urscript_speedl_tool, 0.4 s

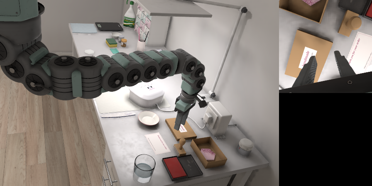R 300 775 926, 0 100 -1, -61 0 -79, 43. Base. Camera 851, 8 56 83, 99 -14 0

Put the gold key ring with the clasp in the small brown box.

speedl(in_tool([0.000, 0.000, 0.000, 0.00, 0.00, 0.00]), a=5)
rq_move(155)
set_base([-0.179, 0.238, -0.004])
